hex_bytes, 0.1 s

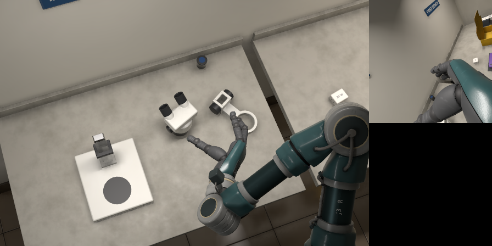R 103 1100 400, -47 34 81, 87 2 50, 96, tips 15 -12 123, 21 106 124, 4 106 125, -13 107 122, -28 104 102. Base. Camera 2373, 3 94 35, 100 -3 0

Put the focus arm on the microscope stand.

7FE81380880080080000080080080080080080080080080080080080080080080089A6FA86D
